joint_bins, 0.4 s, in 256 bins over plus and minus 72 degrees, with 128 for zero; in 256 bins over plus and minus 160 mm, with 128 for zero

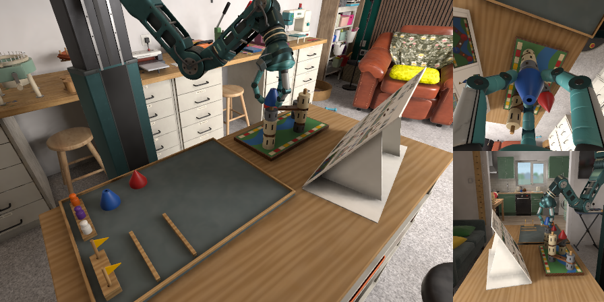R joints -20 33 99 -30 -102 -144, 548 111 188, 0 0 -100, -86 51 0, 41, tips 0 -28 153, 27 15 152, -25 14 152. Torso joints 720. Base. Camera 829 -546 470, -47 68 -56, 83 56 -2

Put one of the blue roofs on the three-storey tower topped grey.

128 127 126 128 131 130 46 128 128 128 128 128 128 128 128 127 128 128 128 128
